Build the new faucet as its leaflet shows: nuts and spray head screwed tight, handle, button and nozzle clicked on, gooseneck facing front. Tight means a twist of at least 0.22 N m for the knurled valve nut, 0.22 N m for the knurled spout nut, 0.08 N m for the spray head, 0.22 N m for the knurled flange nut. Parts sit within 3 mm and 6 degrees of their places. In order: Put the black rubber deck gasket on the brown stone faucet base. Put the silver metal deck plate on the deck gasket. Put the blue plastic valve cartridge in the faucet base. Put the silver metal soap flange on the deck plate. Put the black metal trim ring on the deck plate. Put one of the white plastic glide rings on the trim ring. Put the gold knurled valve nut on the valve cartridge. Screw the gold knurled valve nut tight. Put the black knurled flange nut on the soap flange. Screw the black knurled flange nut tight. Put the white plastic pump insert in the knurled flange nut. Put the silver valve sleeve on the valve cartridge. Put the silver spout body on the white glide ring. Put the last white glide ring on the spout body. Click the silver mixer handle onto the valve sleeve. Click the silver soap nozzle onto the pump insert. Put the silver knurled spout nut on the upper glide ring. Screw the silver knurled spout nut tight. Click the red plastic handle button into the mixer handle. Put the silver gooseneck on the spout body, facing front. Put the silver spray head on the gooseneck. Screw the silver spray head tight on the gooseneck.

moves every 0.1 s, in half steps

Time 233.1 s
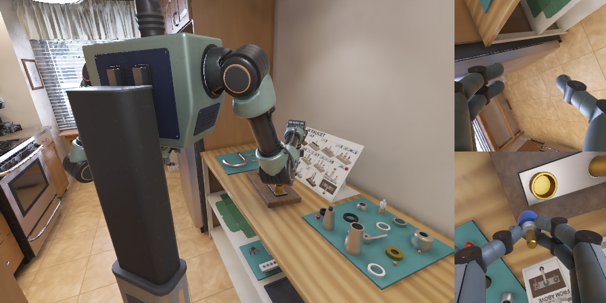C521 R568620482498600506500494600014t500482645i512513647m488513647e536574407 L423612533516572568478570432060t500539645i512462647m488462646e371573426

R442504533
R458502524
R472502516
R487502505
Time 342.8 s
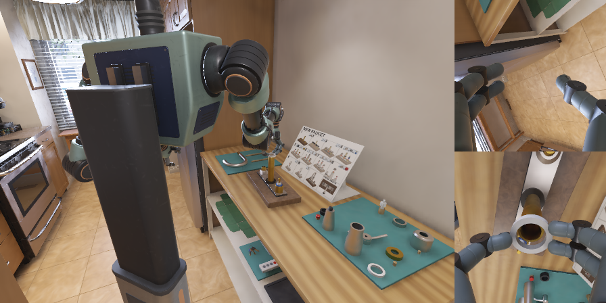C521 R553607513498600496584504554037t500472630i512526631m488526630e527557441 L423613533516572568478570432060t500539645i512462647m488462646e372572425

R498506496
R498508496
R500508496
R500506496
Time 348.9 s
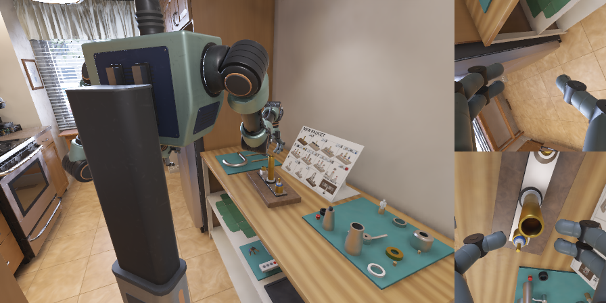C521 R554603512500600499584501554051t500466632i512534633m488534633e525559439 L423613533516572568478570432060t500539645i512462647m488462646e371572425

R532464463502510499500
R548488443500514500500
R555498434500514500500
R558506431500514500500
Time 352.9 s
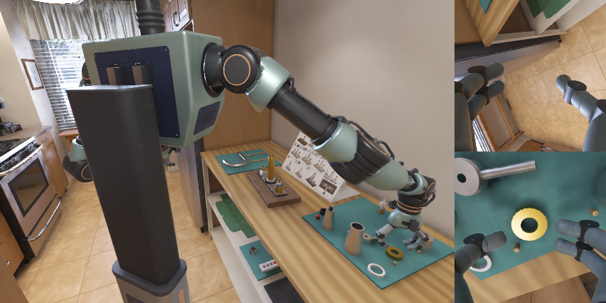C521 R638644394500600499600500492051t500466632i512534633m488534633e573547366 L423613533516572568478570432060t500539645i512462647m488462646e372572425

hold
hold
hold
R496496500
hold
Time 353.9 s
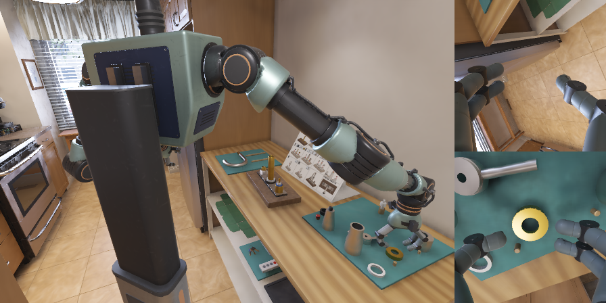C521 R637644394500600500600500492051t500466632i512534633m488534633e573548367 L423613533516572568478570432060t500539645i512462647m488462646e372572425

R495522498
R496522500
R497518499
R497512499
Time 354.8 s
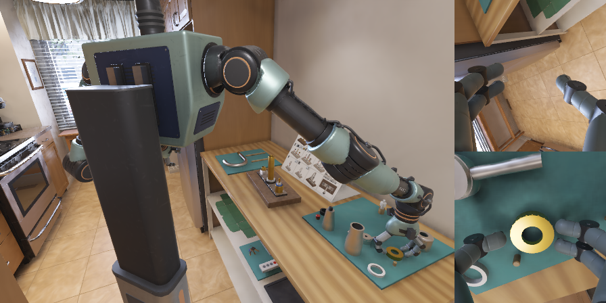C521 R637651394499600500600501492051t500466632i512534633m488534633e572551373 L423613533516572568478570432060t500539645i512462647m488462646e372572425

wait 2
R497498499
R497500499
R497502499
R497504499
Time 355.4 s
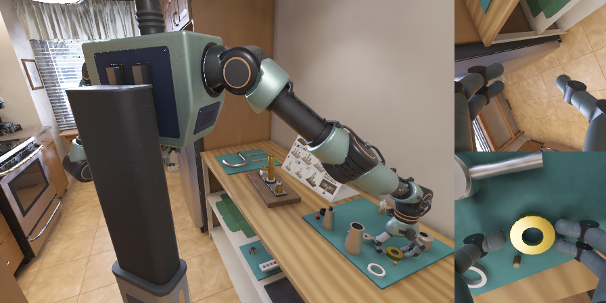C521 R637651394499600500600501492051t500466632i512534633m488534633e572551373 L423613533516572568478570432060t500539645i512462647m488462646e372572425

R498506501499500498500
R500506500
R499504498
R499502498
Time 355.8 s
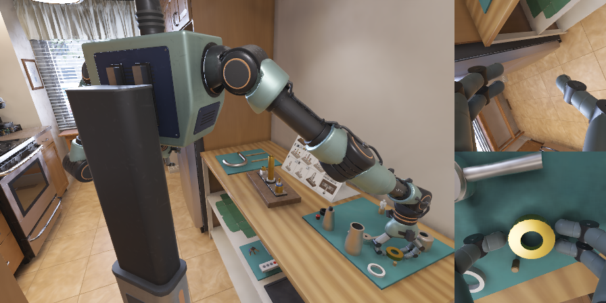C521 R637653394500600500600500492051t500466632i512534633m488534633e572552376 L423613533516572568478570432060t500539645i512462647m488462646e372572425

R498504496
R499498498
hold
hold
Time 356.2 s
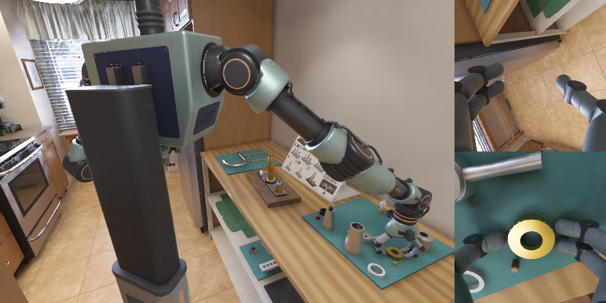C521 R637653394500600500600500492051t500466632i512533633m488533632e572552376 L423613533516572568478570432060t500539645i512462647m488462646e372572425

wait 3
Rt500500499i500499499m500499499
R497498497t500504498i500495498m500495498
R497500497
Rt500504499m500496499
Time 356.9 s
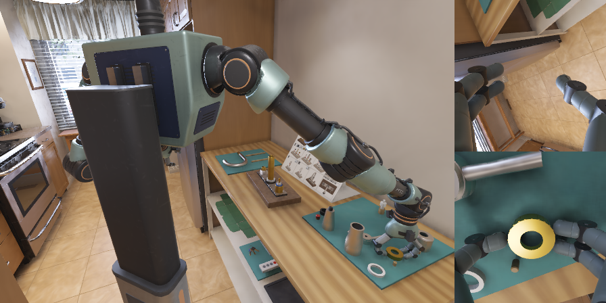C521 R637653394500600500600500492045t500468630i512530631m488530631e572552376 L423613533516572568478570432060t500539645i512462647m488462646e372572425

Ri500495499m500495499
Ri500499500m500495500
Rt500502500m500495500
R497498499t500505499i500498499m500499500
R497500499t500509497i500495498m500497498
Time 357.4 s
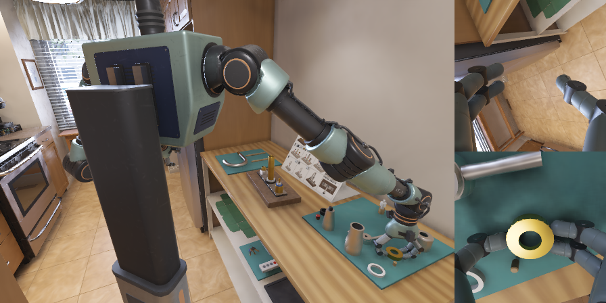C521 R637653394500600500600500492041t500470630i512528631m488526631e572552376 L423613533516572568478570432060t500539645i512462647m488462646e372572425

Rt500508497
R498500501t500508497i500494498m500495498
Ri500493498m500494498
R497500499
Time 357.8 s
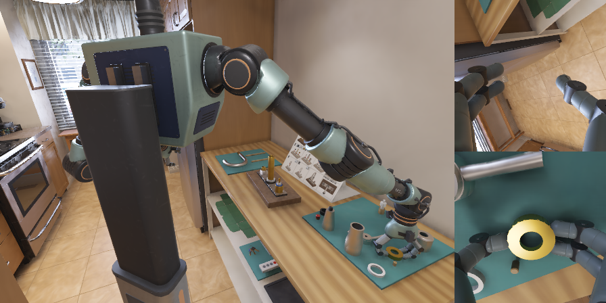C521 R637653394500600500600500492039t500472629i512528630m488527630e572552377 L423613533516572568478570432060t500539645i512462647m488462646e372572425

R497500499t500508497
Rt500509497i500492498m500493498
Rt500510496i500491497m500492497
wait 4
R497494499
R497490499
R499486498
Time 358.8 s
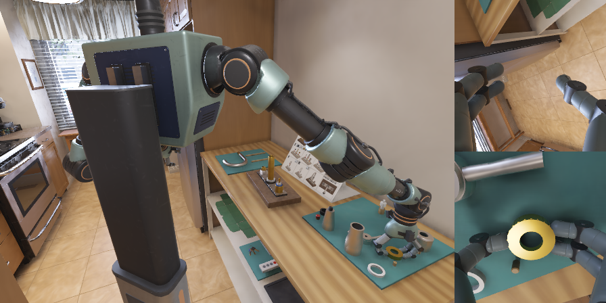C521 R637653394500600500600500492039t500472629i512528630m488527630e572552375 L423613533516572568478570432060t500539645i512462647m488462646e372572425

R497480497498500501500
R497478499
R497478499
R498480501
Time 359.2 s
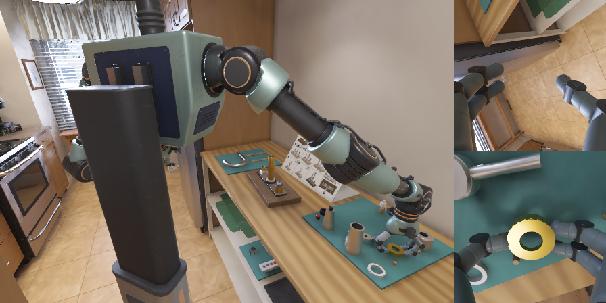C521 R637650394500600499600500492039t500472629i512528630m488527630e572551372 L423613533516572568478570432060t500539645i512462647m488462646e372572425

R497482499501500502500
R497484499
R497488499
hold
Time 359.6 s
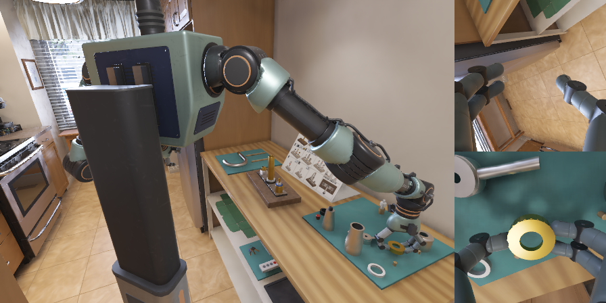C521 R637647394499600499600501492039t500472629i512528630m488527630e572549369 L423613533516572568478570432060t500539645i512462647m488462646e372572425

hold
hold
R498476501499494498500
R499452503501488497500
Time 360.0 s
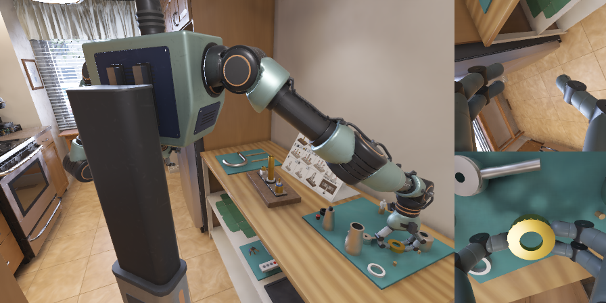C521 R637644395500600499600500495039t500472629i512528630m488527630e573549368 L423613533516572568478570432060t500539645i512462647m488462646e372572425

R499426498502482499500
R496420500502478499500
R487428516500472500500
R477448533501468502500
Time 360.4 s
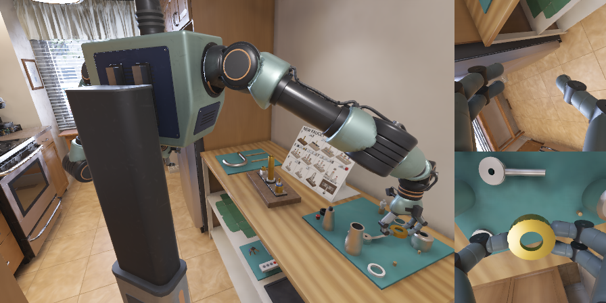C521 R636630397500600500599500513038t500472629i512528630m488527630e576537356 L423613532516571568478570432060t500539645i512462647m488462646e372572425

R473458546501464502500
R472462548500462500500
R470464549500462500500
R470468547500464500500
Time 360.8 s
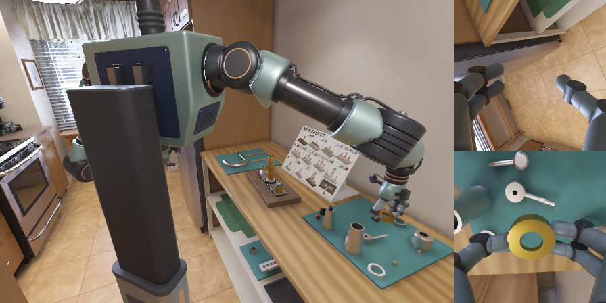C521 R631624406500600500594500535038t500472629i512528630m488527630e578533355 L423613533516572568478570432060t500539645i512462647m488462646e372572425

R469474550500462500500
R467482551501462502500
R462490555501464502500
R458496556502462499500
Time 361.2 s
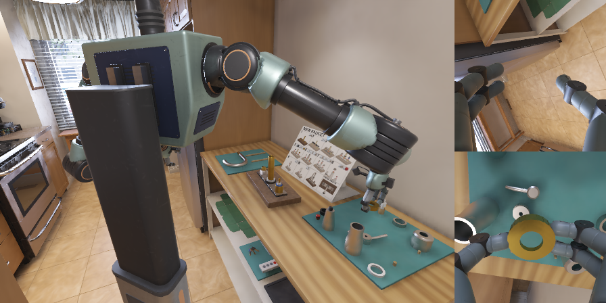C521 R624620418500600500579500562038t500472629i512528630m488527630e577536358 L423613533516572568478570432060t500539645i512462647m488462646e372572425

R456498555502462499500
R457498552500464500500
R458496554500464500500
R456496555500462500500
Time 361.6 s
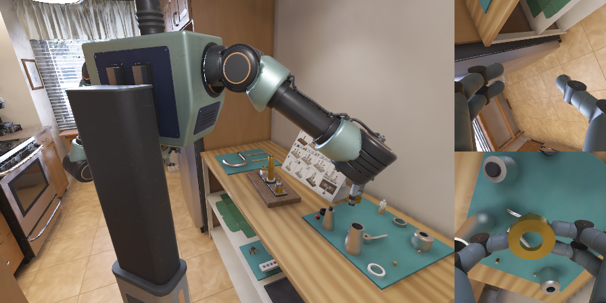C521 R616620428500600500562500579038t500472629i512528630m488527630e573545363 L423613533516572568478570432060t500539645i512462647m488462646e372572425

R456496555500462500500
R456496555500462500500
R456496557500462500500
R458498556500464500500
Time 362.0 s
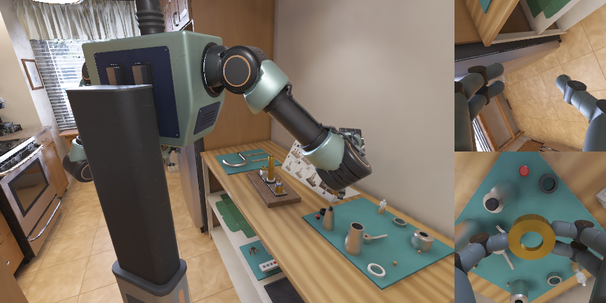C521 R608620440500600500538500593038t500472629i512528630m488527630e568555371 L423613533516572568478570432060t500539645i512462647m488462646e372572425

R458498556500462500500
R458496556500462500500
R458496556502462499500
R458498554502462499500
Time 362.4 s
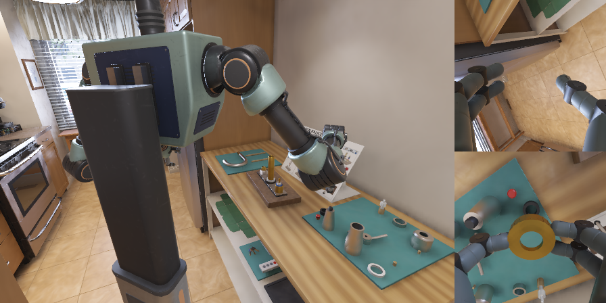C521 R598620454500600500508500600038t500472629i512528630m488527630e561563382 L423613533516572568478570432060t500539645i512462647m488462646e372572425

R454500547500464500500
R451500544500464500500
R451500540500464500500
R451498538500462500500
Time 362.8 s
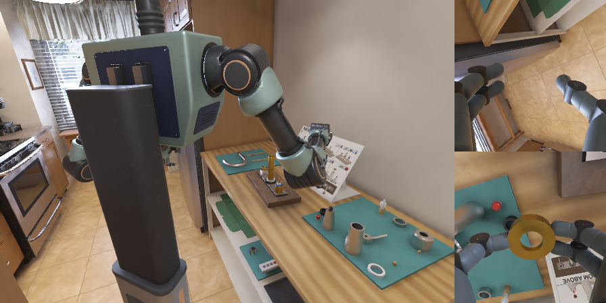C521 R589621463499600500481500598038t500472629i512528630m488527630e554568391 L423613533516572568478570432060t500539645i512462647m488462646e372572425

R449500538500462500500
R447500539500462500500
R448500541502464499500
R448500541502462499500
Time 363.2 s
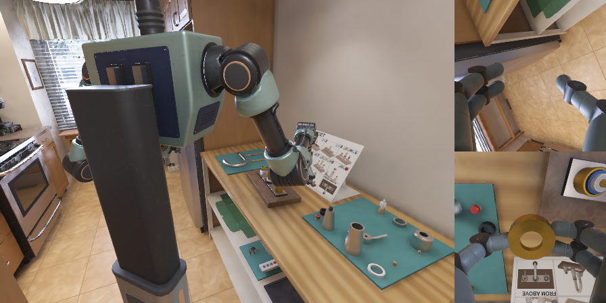C521 R578621472500600500455500589038t500472629i512528630m488527630e545571399 L423613533516572568478570432060t500539645i512462647m488462646e372572425

R450500540500462500500
R451500538500464500500
R447500539500464500500
R450502540500464500500
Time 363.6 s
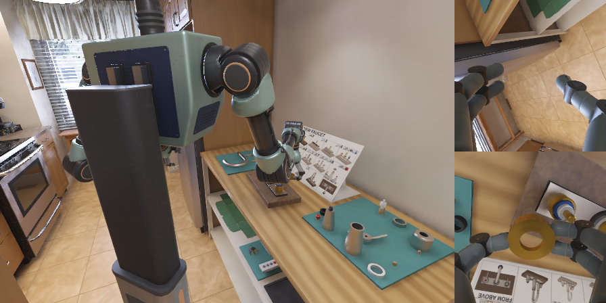C521 R568622480500600500433500574038t500472629i512528630m488527630e536573408 L423613533516572568478570432060t500539645i512462647m488462646e372572425

R453504539500466500500
R462510533500470500500
R469512526500478500500
R480510519501484502500
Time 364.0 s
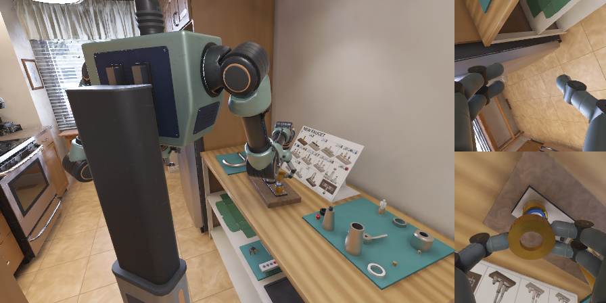C521 R560624487499600499420500560038t500472629i512528630m488527630e528572415 L423613533516572568478570432060t500539645i512462647m488462646e372572425

R490504508
hold
R499498498
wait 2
R499500498
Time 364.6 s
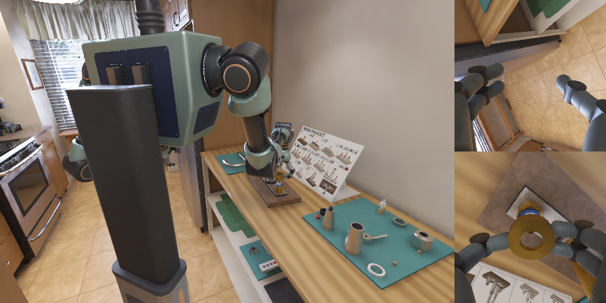C521 R559625488499600500419499558038t500472629i512528630m488527630e528572416 L423613533516572568478570432060t500539645i512462647m488462646e372572425

R501506497
R500512496
R500516496
R501518497
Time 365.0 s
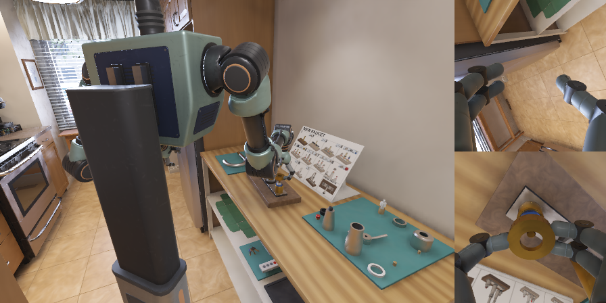C521 R560627488499600500419499558038t500472629i512528630m488527630e528572416 L423613533516572568478570432060t500539645i512462647m488462646e372572425

R499516498
R499516498
R499516498t500510497m500491496
R501514497
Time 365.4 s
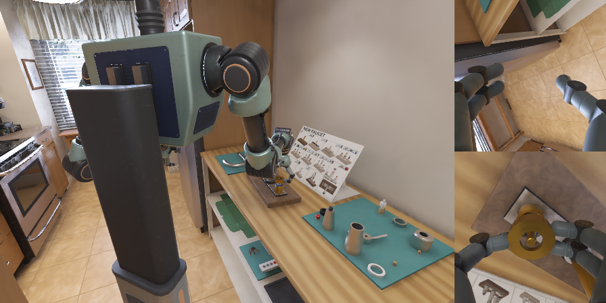C521 R560631488499600500419499558038t500472629i512528630m488527630e528572416 L423613533516572568478570432060t500539645i512462647m488462646e372572425

R501512497
R501510497
R498506496
hold
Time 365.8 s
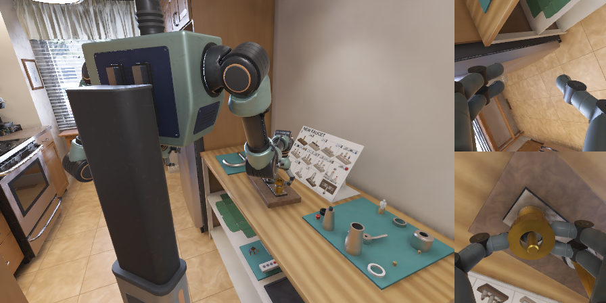C521 R560634488499600500419499558038t500472629i512528630m488527630e528572416 L423613533516572568478570432060t500539645i512462647m488462646e372572425

R499498498
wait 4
R501498497
hold
hold
hold
R499500498
hold
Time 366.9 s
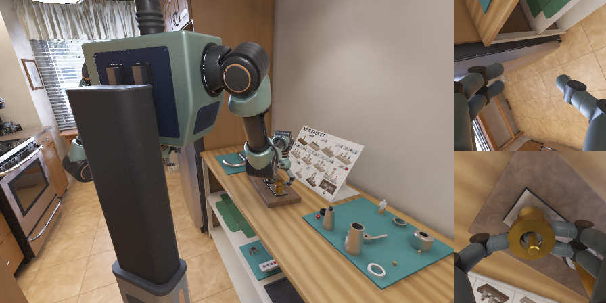C521 R560634488499600500419499558038t500472629i512528630m488527630e528572416 L423613533516572568478570432060t500539645i512462647m488462646e372572425

R497502497
R497502497
R497504497
R497504497
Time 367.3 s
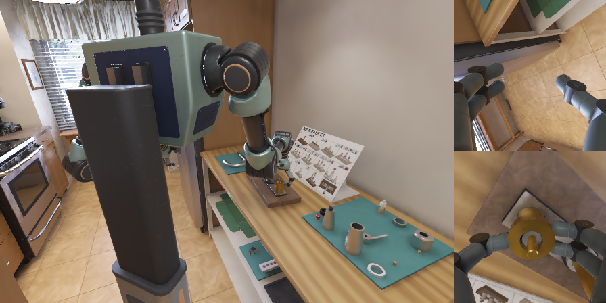C521 R560635488499600500419499558038t500472629i512528630m488527630e527572415 L423613533516572568478570432060t500539645i512462647m488462646e372572425

R497506499
R499504498
R499504498
R498506496
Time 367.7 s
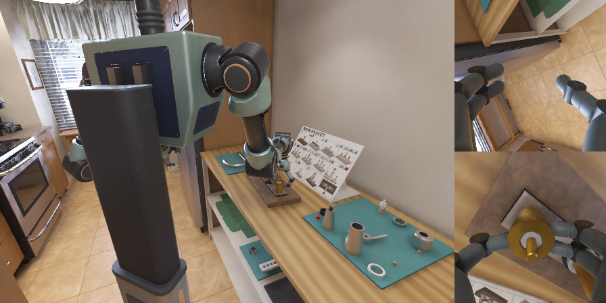C521 R560636488499600500419499558038t500472629i512528630m488527630e527572416 L423613533516572568478570432060t500539645i512462647m488462646e372572425

R499498498
hold
hold
hold
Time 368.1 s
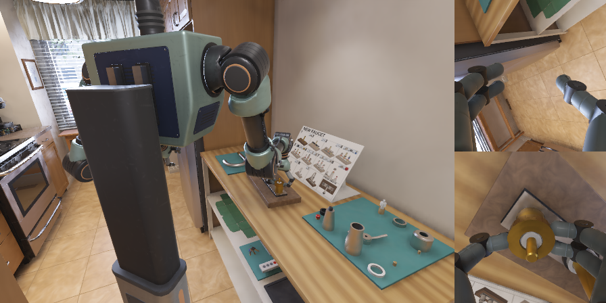C521 R560636488499600500419499558038t500472630i512528630m488527630e527572416 L423613533516572568478570432060t500539645i512462647m488462646e372572425

hold
hold
Rt500510496i500492497m500492498
Rt500509497i500493498m500493499
Rt500508497i500494498m500494499
Rt500507497
Ri500495498m500495498
Rt500506498
Rm500496499
hold
hold
Ri500496499
hold
hold
Rt500505498
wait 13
R498498496500506500500
R498498496500518500500
R499498498499528498500
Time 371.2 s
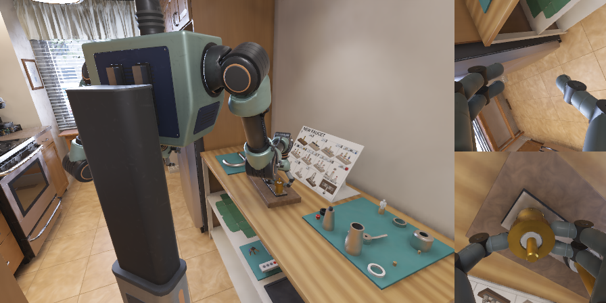C521 R560636488499600500421499561039t500472629i512528631m488527630e527572416 L423613533516572568478570432060t500539645i512462647m488462646e372572425

R499498498499530498500
R499498498500532500500
R499498498500532500500
R499498498500532500500
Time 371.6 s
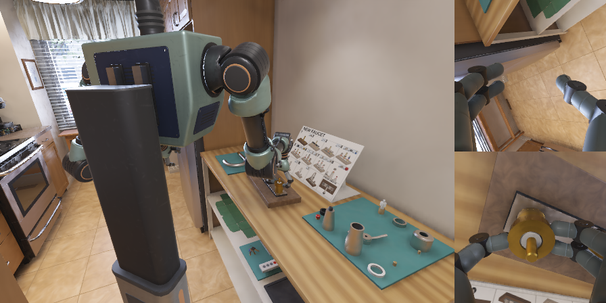C521 R560636488499600500438500579039t500472629i512528631m488527630e527572416 L423613533516572568478570432060t500539645i512462647m488462646e372572425

R497498499500532500500
R497498499500532500500
R499498498498532501500
R499498498498532501500
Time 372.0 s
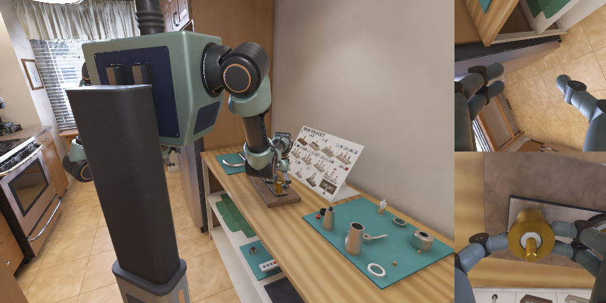C521 R559636488499600499458500591039t500472629i512528631m488527630e527572416 L423613533516572568478570432060t500539645i512462647m488462646e372572425

R499498498500532500500
R497498499499532498500
R497498499499530498500
R497498499500530500500
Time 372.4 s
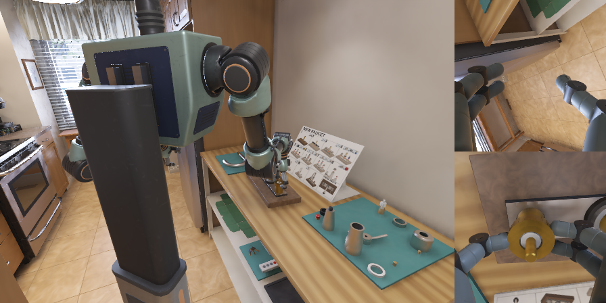C521 R559636488499600499480501598039t500471629i512528631m488527630e527572416 L423613533516572568478570432060t500539645i512462647m488462646e372572425

R499498498500532500500
R499498498500532500500
R497498499500532500500
R497498499500526500500
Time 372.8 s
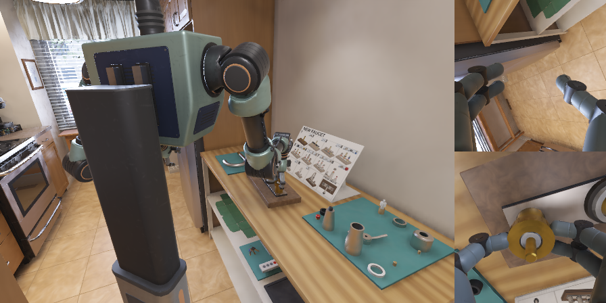C521 R559636488499600500503501600039t500471629i512528631m488527630e527572415 L423613533516572568478570432060t500539645i512462647m488462646e372572425

R499498498500514500500
hold
hold
R497498499498514501500
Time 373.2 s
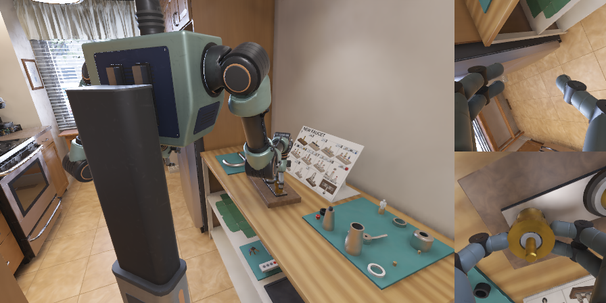C521 R559636488499600500509500600039t500471629i512528631m488527630e527572415 L423613533516572568478570432060t500539645i512462647m488462646e372572425

R497498499498544501500
R497498499500568500500
R497498499499578498500
R497498499497580499500
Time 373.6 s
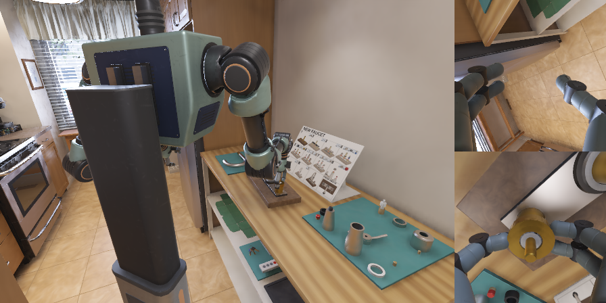C521 R559636488499600500542501591039t500471629i512528631m488527630e527573415 L423613533516572568478570432060t500539645i512462647m488462646e372572425

R497498499498580501500
R499498498500578500500
R499498498500578500500
R498498501498578501500
